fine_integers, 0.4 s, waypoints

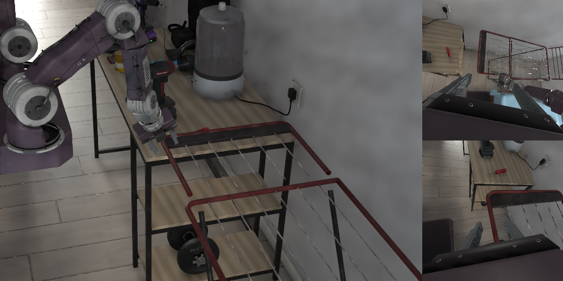R 445 -1 946, 37 44 -82, 91 0 41, 55. L 376 131 1354, 39 -28 -88, -17 -96 24, 110. Camera -30 -1735 2026, 29 81 -51, 95 -31 4
44514,-135,94631,-19949,-22089,-9328,5497,37599,13122,135393,28018,-1695,6090,11000

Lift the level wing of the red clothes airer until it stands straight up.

47153,3113,88369,-19958,-22087,-9330,5497,37721,13184,135351,28017,-1698,6098,11000
